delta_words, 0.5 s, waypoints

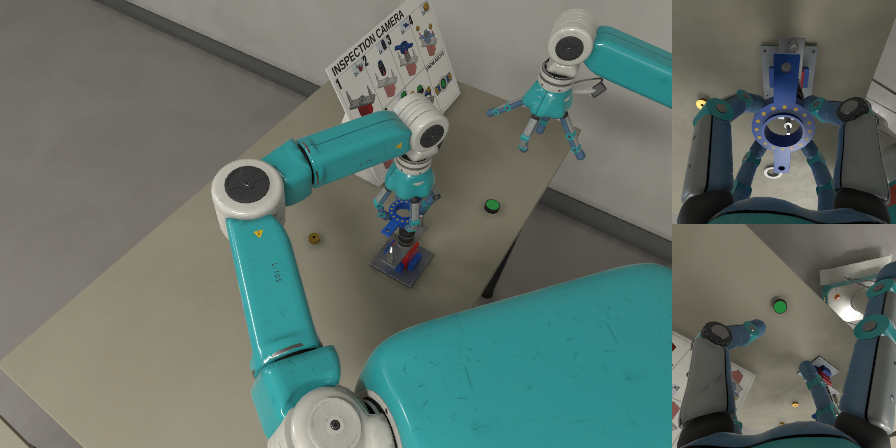R 379 677 751, 0 100 0, -64 0 -77, 50, tips 0 -32 123, 93 0 111, 0 32 123, -95 0 110. L 126 736 612, 0 100 0, 98 0 18, 51, tips 0 32 123, 33 0 123, 0 -33 123, -32 0 123. Camera 897, 0 78 62, 100 0 0

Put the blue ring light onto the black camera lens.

R right 0 open 1t500500500i503500497m500500500r499500500 L right 8 down 14 away 4 ccw 1 close 15t500478491i468498485m501533484r532498485
